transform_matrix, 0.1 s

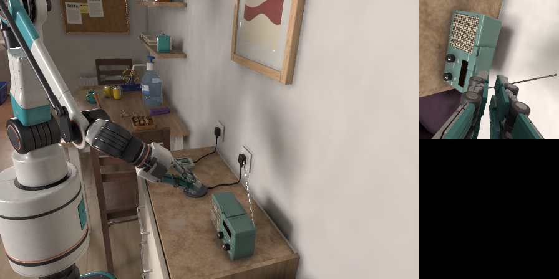R 481 -381 234, 78 1 -62, 62 0 78, 10. Camera 289 -1057 692, 31 86 -42, 95 -32 4
matrix: -0.005 0.621 0.784 0.481 1.000 0.002 0.005 -0.381 0.002 0.784 -0.621 0.234; gripper: 0.010

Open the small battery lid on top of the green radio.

matrix: -0.005 0.622 0.783 0.480 1.000 0.002 0.005 -0.381 0.002 0.783 -0.622 0.215
